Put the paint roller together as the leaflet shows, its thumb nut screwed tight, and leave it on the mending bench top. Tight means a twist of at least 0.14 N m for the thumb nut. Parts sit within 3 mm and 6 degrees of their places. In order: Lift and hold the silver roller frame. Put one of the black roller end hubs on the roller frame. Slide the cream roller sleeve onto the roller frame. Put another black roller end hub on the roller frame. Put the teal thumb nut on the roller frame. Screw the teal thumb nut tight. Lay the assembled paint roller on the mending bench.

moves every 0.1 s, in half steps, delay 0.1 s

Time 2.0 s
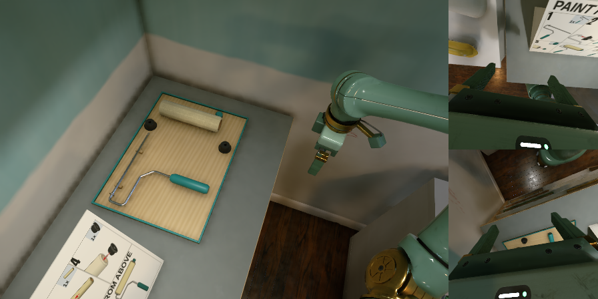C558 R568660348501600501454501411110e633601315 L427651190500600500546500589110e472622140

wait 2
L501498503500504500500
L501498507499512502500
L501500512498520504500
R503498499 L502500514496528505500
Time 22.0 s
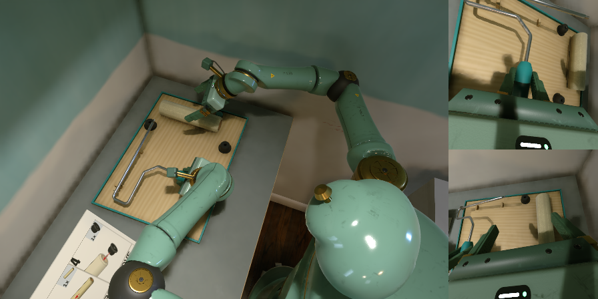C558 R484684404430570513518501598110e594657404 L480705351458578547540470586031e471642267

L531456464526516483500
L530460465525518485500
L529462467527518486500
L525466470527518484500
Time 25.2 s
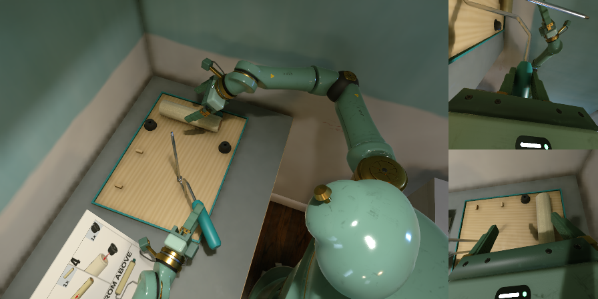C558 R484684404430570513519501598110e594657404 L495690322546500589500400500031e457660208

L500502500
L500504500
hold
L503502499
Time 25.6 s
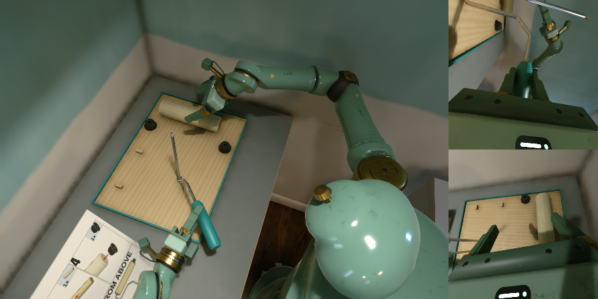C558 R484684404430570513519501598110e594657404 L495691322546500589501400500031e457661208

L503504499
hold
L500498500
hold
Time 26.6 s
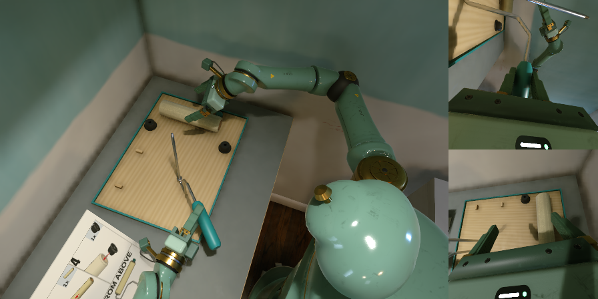C558 R484684404430570513519501598110e594657404 L495691322546500589501400499031e458661208

R463534509503510504500 L500498500498500499500
R455540512504514506490
R451544510503516508500
R451542510503516508490 L503500499
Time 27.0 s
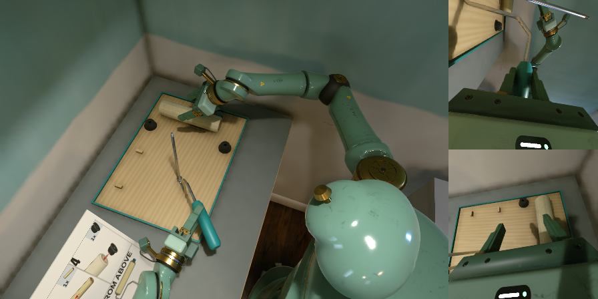C558 R477691406429568519526500597079e587661403 L495691322546500589501400500031e457661209

R451544510504516506500
R449544509504516506489
R449544509503516508500
R451544510503516508494
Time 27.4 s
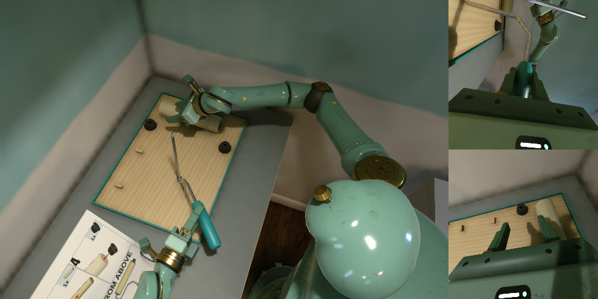C558 R466700408429564528537500593058e577667400 L495691322546500589501400499031e458661208

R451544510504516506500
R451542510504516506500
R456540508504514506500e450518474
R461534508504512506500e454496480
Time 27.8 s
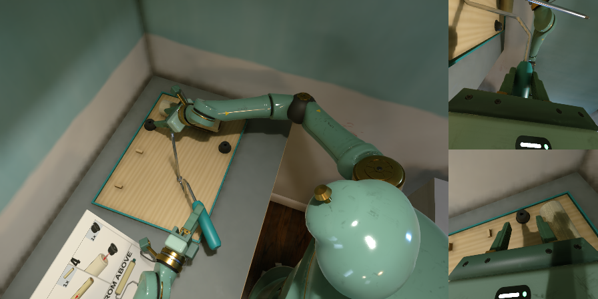C558 R455710410430561537547500588052e566674395 L495691322546500589501400499031e458661208

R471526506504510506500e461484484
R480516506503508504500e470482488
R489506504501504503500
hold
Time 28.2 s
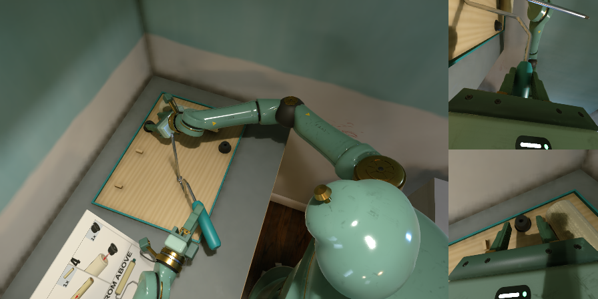C558 R448716412430557544553500585052e557672391 L495691322546500589501400499031e458661208

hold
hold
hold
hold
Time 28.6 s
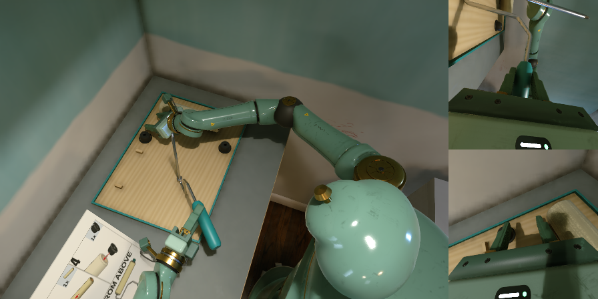C558 R447717412430557544554501584052e557672391 L495691322546500589501400499031e457661208

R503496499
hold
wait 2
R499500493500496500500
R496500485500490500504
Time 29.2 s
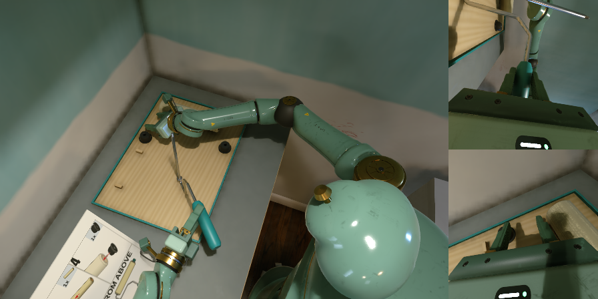C558 R447716412430557544554501584052e557672391 L495691322546500589501400499031e458661208

R492500479500484500500
R491502476500480500500
R491502473500478500500
R491502472500478500500
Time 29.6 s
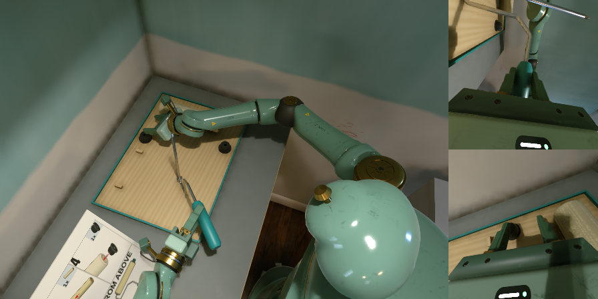C558 R446717408427557538547501589056e558672391 L495691322546500589501400499031e458661208

R491502472500478500500 L500498500496500498500
R491502472500480500503
R492502479500484500500
R496500485500488500495
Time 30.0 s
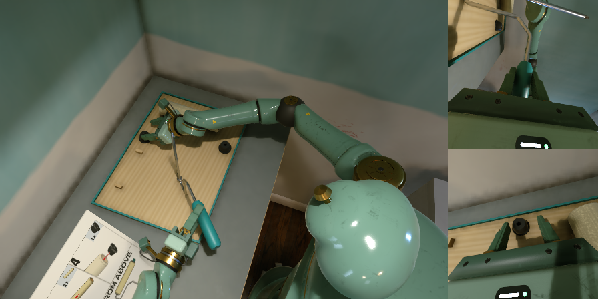C558 R444718403422557526532500595057e558672392 L495691322546500589500400500031e457661209

hold
R501498498
hold
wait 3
R496506500500500500503
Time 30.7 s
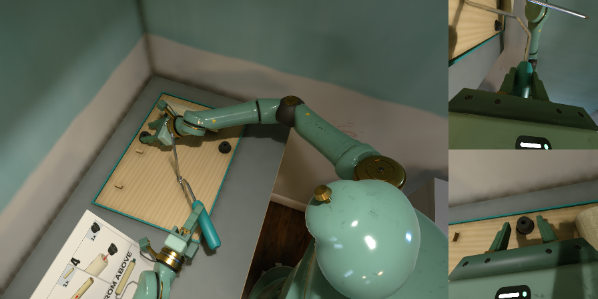C558 R443718400420557521525500597054e558672392 L495691322546500589500400500031e457661209

R490514502500500500496
R483520503
R479522503
R483520503
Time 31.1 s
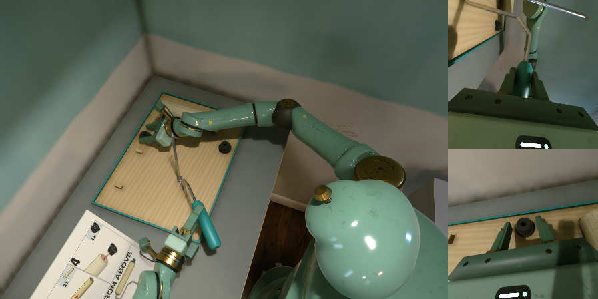C558 R441721400420557520525500597050e556673390 L495691322546500589500400500031e457661209

R490512502
R497504501 L503500499
R498500499e496494498
hold
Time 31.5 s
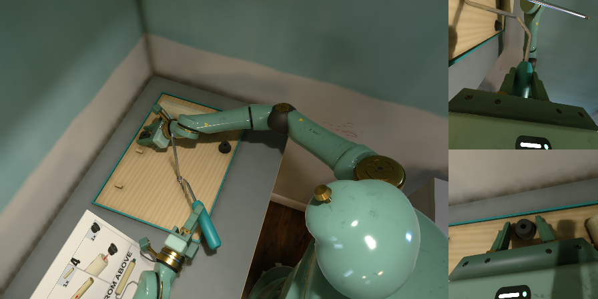C558 R438724401421557520525501597050e553675387 L495691322546500589501400500031e457661208

L501500498498500499500
hold
hold
R502498501499500502460
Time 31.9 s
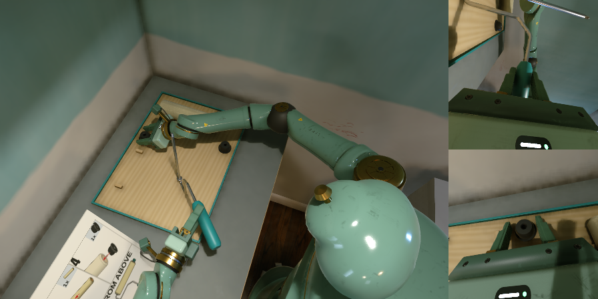C558 R438724401420557520525500597050e552674387 L495691322546500589501400500031e458661208

R502498501499500502460
R503500499500500500465
R501500498
hold
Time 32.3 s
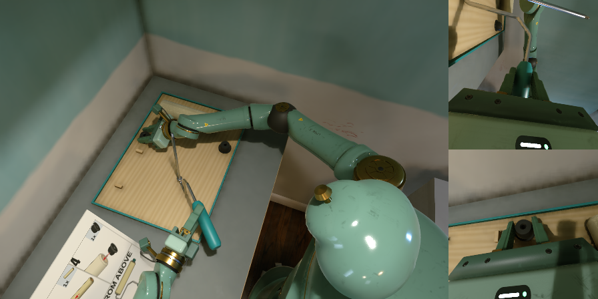C558 R438724401420557520525501597035e553674387 L495691322546500589501400500031e458661208

hold
R506480501500496500500
R514460502500492500500
R521438501500488500500
R527424499500484500500
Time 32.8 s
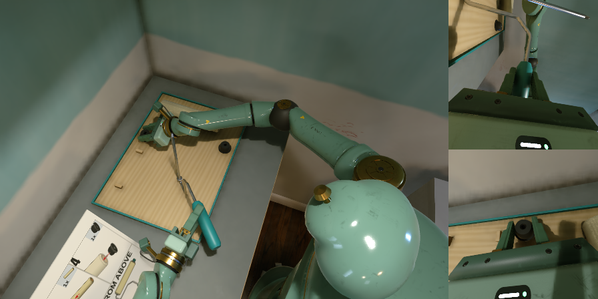C558 R440720401420557518523500597035e555672389 L495691322546500589501400500031e458661208

R529418496498480499500
R529418490498478499500
R530418483500474500500
R533416478500470500500
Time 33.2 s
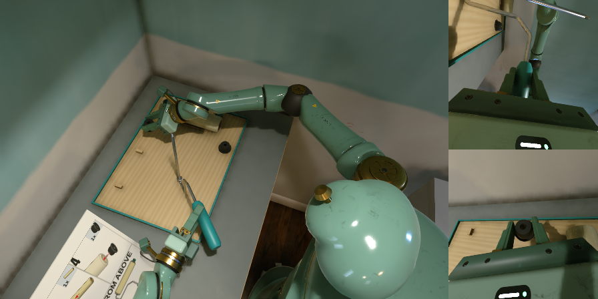C558 R445704400418557508510501600035e562662396 L495691322546500589501400500031e458661208

R537416473500468500500
R541418471500468500500
R542418471500468500500
R545420471498468499500
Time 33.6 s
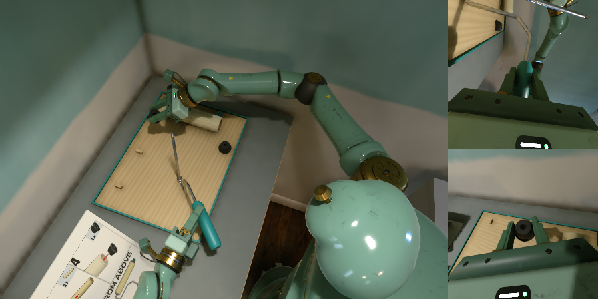C558 R453687396418557490488500599035e571655400 L495691322546500589501400500031e458661208

R546424469498468499500
R546428469500468500500
R546434469500466500500
R545438466498466499500
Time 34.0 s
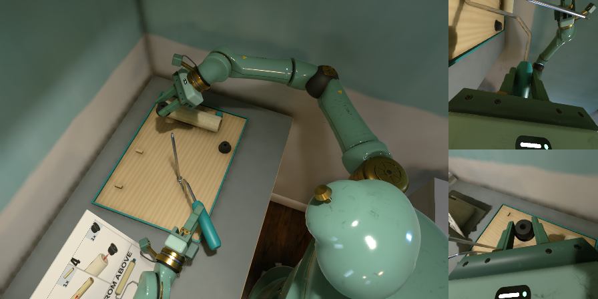C558 R463671390423557472466500594035e577650401 L495691322546500589501400500031e458661208

R543442461498466499500
R541446455500466500500
R539450450500464500500
R539454446500464500500e499478497
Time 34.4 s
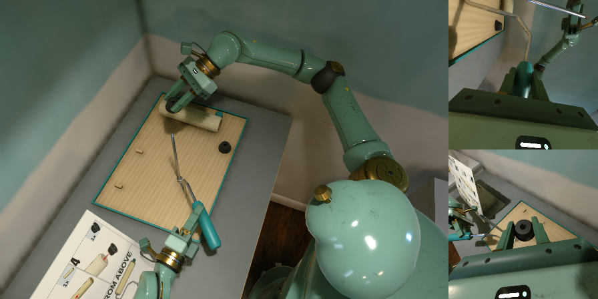C558 R472659382432557454445500583035e579647402 L495691322546500589501400500031e458661208

R535460446498468499500
R530468450498472499500
R522476459500478500500
R516482470500484500500
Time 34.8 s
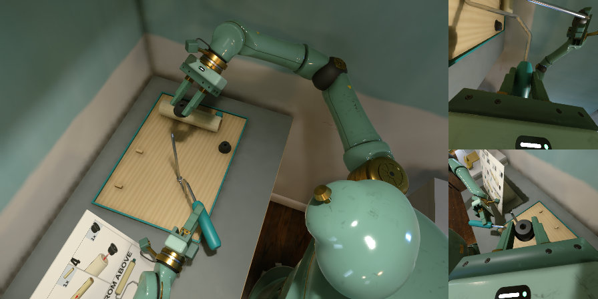C558 R480651371444557440427501568035e579643401 L495691322546500589501400500031e457661208

R510490483
hold
hold
hold
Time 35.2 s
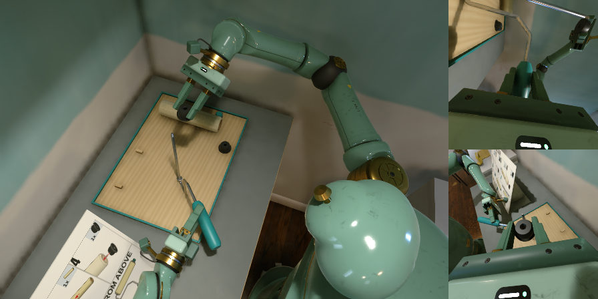C558 R482649367449557436422501563035e578642401 L495691322546500589501400500031e457661208

R494502490
R485506480
R481508471
R479508470
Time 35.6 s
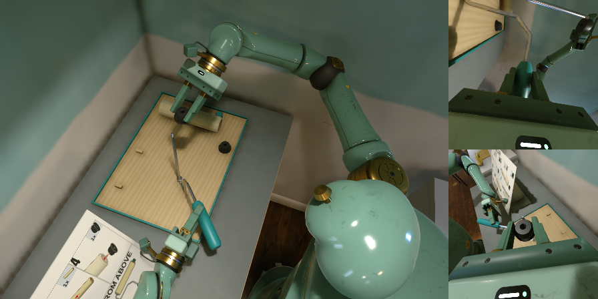C558 R480650364449557436422501563035e577642401 L495691322546500589501400500031e457661208

R478508467
R477508469
R482506474
R489504481
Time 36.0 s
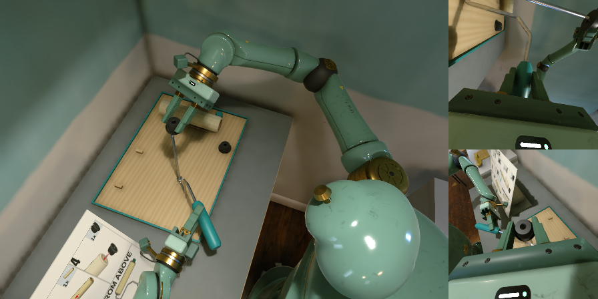C558 R476652358449557436422501563035e572643399 L495691322546500589501400500031e457661208

R496502489
hold
hold
hold
R502502501
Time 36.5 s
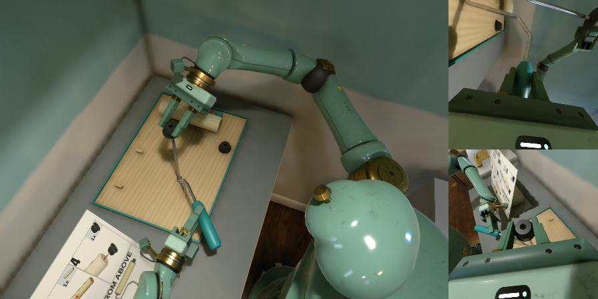C558 R474653356449557436422501563035e571643399 L495691322546500589501400500031e457661208

R500504500
R500508500
R501508498
R503508499
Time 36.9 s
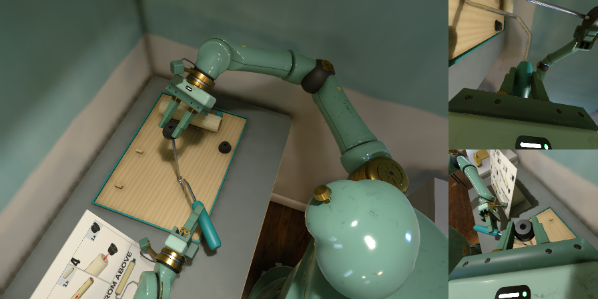C558 R474654356449557436422501563035e571644399 L495691322546500589501400500031e457661208

R502508501
R500508500
R500508500
R503508499
